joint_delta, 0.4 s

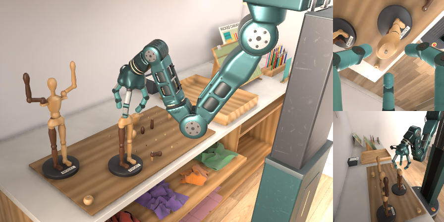R joints -32 20 136 -15 -110 -166, 417 183 259, 10 8 -99, -99 -13 -11, 57, tips 0 -37 152, 32 18 152, -32 18 152. Torso joints 712. Base. Camera -341 872 785, 57 -68 -46, -74 -67 6

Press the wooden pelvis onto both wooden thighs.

R500502500500497500501t500500500i500500500m500500500 T544 B500500500
